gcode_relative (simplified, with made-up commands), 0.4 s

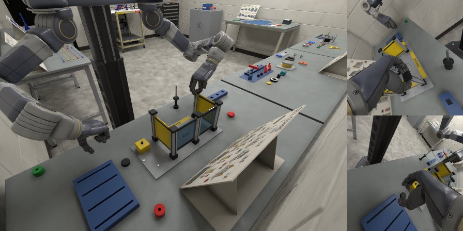R 411 -273 132, 0 0 -100, -49 87 0, 38, tips 15 20 124, 24 74 126, 6 73 125, -10 40 66, -22 39 60. L 425 220 174, 0 0 -100, -2 100 0, 28, tips 15 -25 124, 24 -67 125, 6 -67 124, -10 -43 56, -22 -42 51. Base. Camera 875 -306 568, -60 50 -63, 64 77 0

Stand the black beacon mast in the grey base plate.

T2 G91 G1 X-10.7 Y-0.9 Z27.5 A0.0 B0.0 C-0.7 S50.1
T2 M100 (thumb) -0.1 8.6 -0.1
T2 M100 (index) 0.0 -10.7 -0.1
T2 M100 (middle) 0.1 -11.0 1.6
T2 M100 (ring) 0.2 1.2 6.1
T2 M100 (little) 0.6 2.7 6.0
